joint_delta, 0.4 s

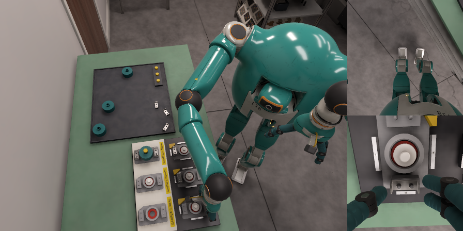R joints 89 27 -59 59 -105 95 9, 579 -62 64, 0 -1 -100, -78 -63 1, 40, tips 0 -29 146, 12 27 147, -12 29 147. L joints 108 52 -52 109 -66 110 -2, 363 85 307, 0 0 -100, 0 -100 0, 126, tips 0 75 145, 12 -74 147, -12 -74 147. Torso joints 470. Base. Camera 779 -90 916, -47 -26 -85, -49 87 1

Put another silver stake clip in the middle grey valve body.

R454634529711535544567502t500499500i500502500m500500500
